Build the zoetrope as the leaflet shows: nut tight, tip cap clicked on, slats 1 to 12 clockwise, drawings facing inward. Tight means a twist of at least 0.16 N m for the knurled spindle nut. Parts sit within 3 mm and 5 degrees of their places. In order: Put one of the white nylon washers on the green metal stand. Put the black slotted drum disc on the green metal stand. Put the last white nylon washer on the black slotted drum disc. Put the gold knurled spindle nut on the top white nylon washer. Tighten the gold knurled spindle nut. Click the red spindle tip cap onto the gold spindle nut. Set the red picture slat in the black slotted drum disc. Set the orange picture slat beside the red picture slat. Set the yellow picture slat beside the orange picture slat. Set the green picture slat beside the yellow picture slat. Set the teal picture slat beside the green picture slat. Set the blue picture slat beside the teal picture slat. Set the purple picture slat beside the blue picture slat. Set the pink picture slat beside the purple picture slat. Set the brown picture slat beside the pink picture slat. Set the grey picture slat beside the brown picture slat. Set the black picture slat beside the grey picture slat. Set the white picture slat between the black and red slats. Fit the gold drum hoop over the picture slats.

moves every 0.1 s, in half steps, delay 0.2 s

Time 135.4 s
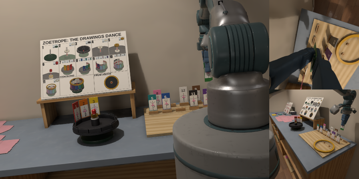C513 R581574610500600500499500400001e569486519

R462490482501502499500
R428482470501506499500
R397476459500510500500
R376470452500510500500
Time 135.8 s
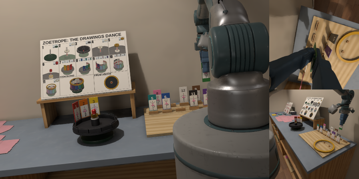C513 R574573607500600501497501400001e565479516

R367468446499510501500
R364468446499510501500
R364470446499510501500
R364470446499510501500
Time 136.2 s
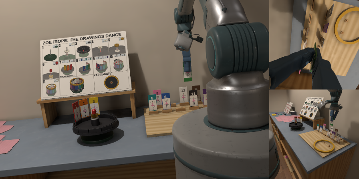C513 R548567597501600501489501401001e552466509

R367470446499512501500
R369470448499512501500
R366470448499510501500
R366472448499510501500
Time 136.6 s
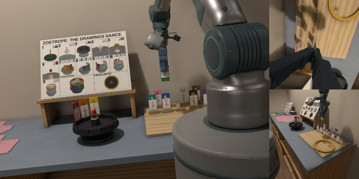C513 R520561586501600501480501402001e539458501

R366472448499510501500
R367478446499512501500
R367480446500512503500
R366486448501510501500
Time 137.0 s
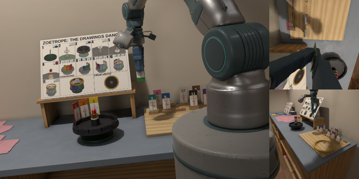C513 R492557575501600500473500404001e526456495

R367492446501510501500
R377516450499512501500
R395542458500512503500
R436576473500510503500
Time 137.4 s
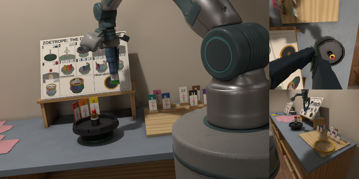C513 R465556565501600500465501406001e513458490

R475598486500508503500
R500600497500506503500
R504584499
R503554497
